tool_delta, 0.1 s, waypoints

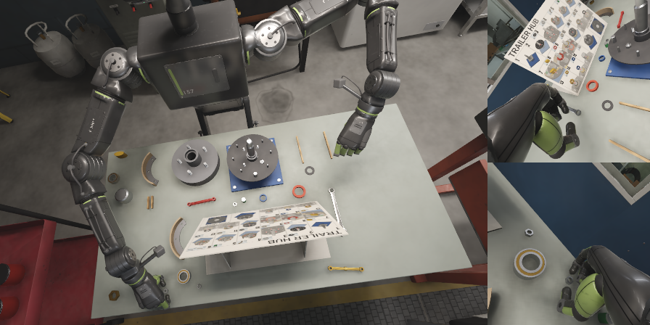R -368 915 -62, 3 100 0, 44 -2 -90, 14, tips 17 27 106, 17 67 107, 6 44 74, -10 40 66, -21 39 60. L 230 746 362, 1 100 -1, 54 0 84, 8, tips 18 -30 106, 18 -63 108, 7 -43 74, -10 -40 66, -22 -39 60. Base. Camera 1761, -10 91 40, 99 11 0

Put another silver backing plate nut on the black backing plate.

R501500503500500501501t500500500i500500500m500500500r500500500l500500498 L499499500500500500499t500499499i500501500m500500500r500500500l500500499 B500500500
